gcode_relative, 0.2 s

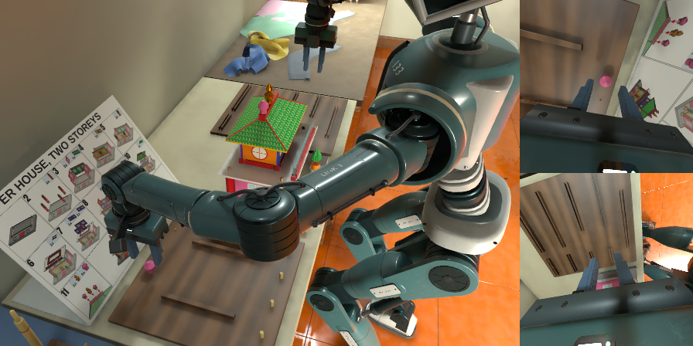R 402 -189 200, 0 0 -100, -98 -20 0, 30. L 464 506 55, 0 0 -100, 98 21 0, 46. Base. Camera -12 853 749, 38 -66 -65, -87 -49 0

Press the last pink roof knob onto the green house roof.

T2 G91 G1 X-1.4 Y0.5 Z-8.2 A0.0 B0.0 C0.0 S39.5
